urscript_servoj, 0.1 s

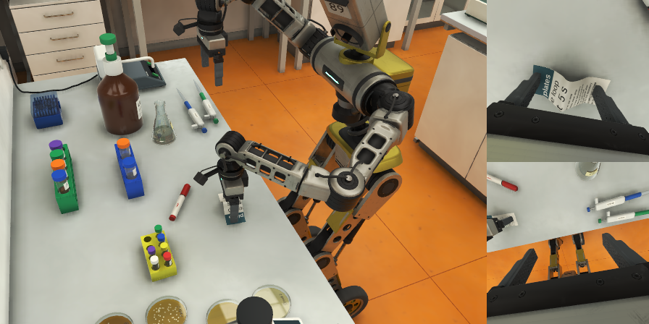R joints 133 20 -110 75 -51 98 -130, 458 -100 275, 0 0 -100, 0 -100 0, 110. L joints 74 35 -70 86 76 -99 38, 506 181 13, 1 0 -100, -15 -99 0, 88. Torso joints 391. Camera 796 966 871, -29 -71 -64, -93 37 2
servoj([2.3139, 0.3573, -1.9184, 1.3129, -0.8942, 1.7054, -2.2650]) # right
rq_move(0) # right
servoj([1.2876, 0.6102, -1.2199, 1.4945, 1.3187, -1.7275, 0.6719]) # left
rq_move(51) # left
set_torso([0.391])

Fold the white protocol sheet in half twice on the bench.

servoj([1.2904, 0.6120, -1.2174, 1.4997, 1.3211, -1.7325, 0.6749]) # left
rq_move(65) # left
